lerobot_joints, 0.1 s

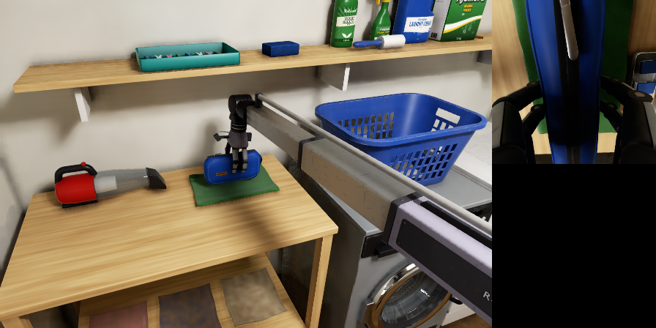R joints -8 275 287 6 -89 9, 1082 165 88, 0 10 -100, 100 -2 0, 57, tips 18 -38 147, 18 34 147, -18 35 147, -18 -35 146. Torso joints 853. Camera 4 501 734, 82 -29 -49, -33 -94 0
{"j1.pos": -7.7, "j2.pos": 274.7, "j3.pos": 286.9, "j4.pos": 5.7, "j5.pos": -89.3, "j6.pos": 8.7, "grip.pos": 45, "thumb_x.pos": 18.2, "thumb_y.pos": -38.3, "thumb_z.pos": 147.0, "index_x.pos": 18.4, "index_y.pos": 34.5, "index_z.pos": 146.8, "middle_x.pos": -18.4, "middle_y.pos": 34.9, "middle_z.pos": 146.9, "ring_x.pos": -18.4, "ring_y.pos": -35.4, "ring_z.pos": 146.3, "t1.pos": 853.1}

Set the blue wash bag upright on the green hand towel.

{"j1.pos": -7.7, "j2.pos": 274.9, "j3.pos": 287.1, "j4.pos": 5.7, "j5.pos": -89.3, "j6.pos": 8.7, "grip.pos": 33, "thumb_x.pos": 18.5, "thumb_y.pos": -22.1, "thumb_z.pos": 144.1, "index_x.pos": 17.4, "index_y.pos": 5.5, "index_z.pos": 137.9, "middle_x.pos": -19.4, "middle_y.pos": 5.9, "middle_z.pos": 138.9, "ring_x.pos": -19.4, "ring_y.pos": -2.4, "ring_z.pos": 137.2, "t1.pos": 848.0}
